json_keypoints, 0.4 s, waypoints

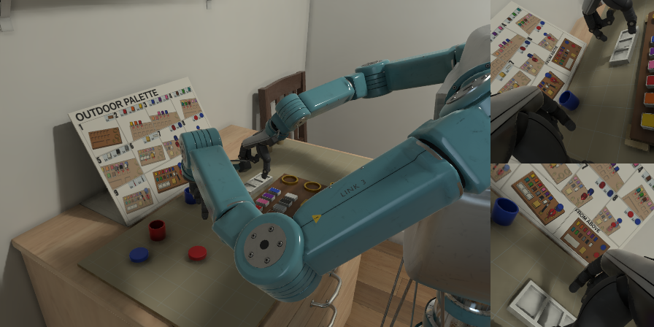R 574 -54 57, 0 0 -100, 99 -10 0, 35, tips 16 12 124, 15 81 125, 6 44 74. L 565 192 77, 0 0 -100, -78 62 0, 30, tips 15 -15 124, 15 -78 125, 7 -43 74. Base. Camera 88 742 554, 49 -75 -45, -84 -55 0
{"right": {"points": [573.7, -53.9, 177.0, 546.6, -51.3, 57.0, 601.1, -57.0, 57.1], "thumb": [15.6, 12.4, 124.1], "index": [15.4, 80.8, 125.2], "middle": [6.5, 43.7, 74.5]}, "left": {"points": [564.4, 192.4, 197.3, 544.9, 207.9, 77.3, 584.4, 176.7, 77.4], "thumb": [14.9, -15.2, 124.2], "index": [14.7, -77.9, 125.4], "middle": [6.6, -43.2, 74.1]}, "base": [0.0, 0.0, 0.000]}

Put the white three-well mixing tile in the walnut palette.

{"right": {"points": [570.8, -53.1, 147.9, 547.3, -51.5, 27.8, 594.7, -55.3, 27.9], "thumb": [15.6, 17.4, 124.1], "index": [15.4, 75.8, 125.2], "middle": [6.5, 43.1, 74.4]}, "left": {"points": [595.8, 226.4, 218.0, 573.9, 238.6, 98.0, 618.4, 214.1, 98.1], "thumb": [15.0, -14.8, 124.3], "index": [14.7, -78.1, 125.4], "middle": [6.6, -43.2, 73.6]}}
